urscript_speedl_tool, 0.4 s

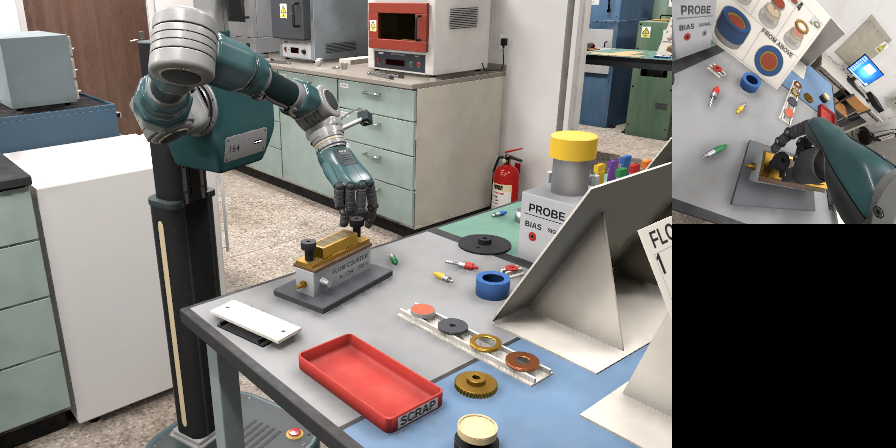R 28 413 1154, 0 100 0, 56 0 -83, 5, tips -2 33 125, 32 62 126, 6 44 70, -10 41 63, -21 40 56. Base. Camera 524, -1 34 94, 100 2 0

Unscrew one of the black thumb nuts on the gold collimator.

speedl(in_tool([0.000, 0.000, 0.000, 0.00, 0.00, 0.00]), a=5)
rq_move(216)
set_thumb([0.040, -0.006, -0.002])
set_index([-0.038, 0.006, -0.002])
set_middle([0.000, 0.000, 0.000])
set_ring([0.000, 0.000, 0.000])
set_little([0.000, 0.000, 0.000])
set_base([0.000, 0.000, 0.000])
